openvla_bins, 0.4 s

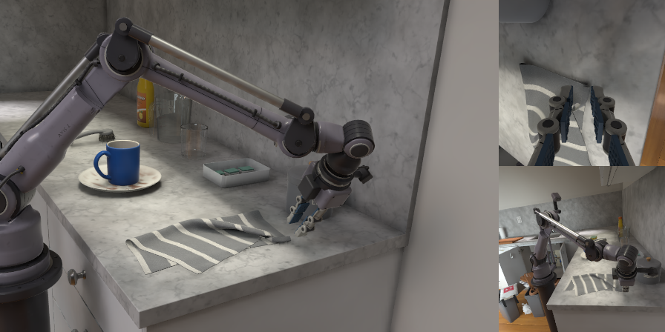R 97 109 999, -32 64 70, 40 76 -51, 20. Camera 452, 6 -95 -30

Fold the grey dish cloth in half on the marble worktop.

118 106 113 87 128 102 48
